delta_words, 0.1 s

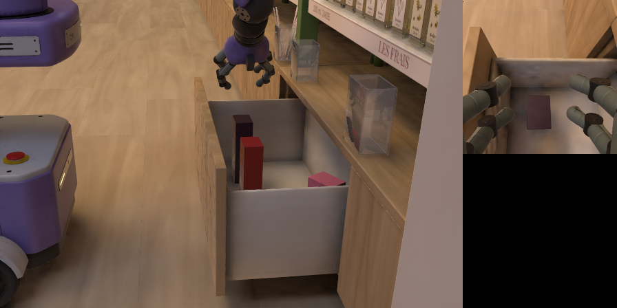R 30 331 1190, -5 74 67, 99 -5 13, 55, tips 18 -35 147, 18 36 146, -18 36 147, -18 -36 147. Camera 675, 1 40 92, 100 -1 0

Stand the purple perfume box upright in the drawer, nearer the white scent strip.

R right 1 up 15 tipaway 0 open 1t500500500i500500500m500500500r500500500
